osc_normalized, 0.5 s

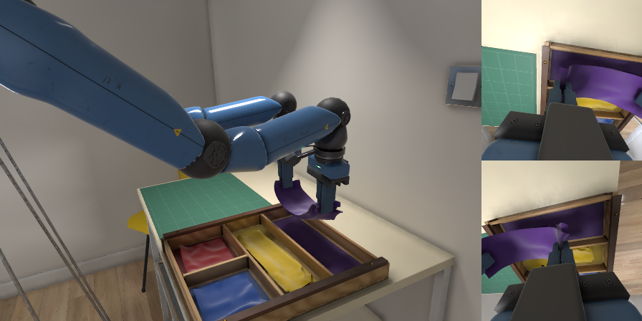R 662 -86 930, 0 8 -100, -3 -100 -8, 7. L 664 94 929, 0 -3 -100, -5 -100 3, 9. Base. Camera 204 -661 1286, 37 88 -31, 91 -41 -7

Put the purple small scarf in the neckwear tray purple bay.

[0.000, 0.000, 0.000, 0.000, 0.000, 0.000, 0.88, 0.000, -0.002, 0.000, 0.000, 0.000, 0.000, 0.90, -0.007, -0.304, 0.000]
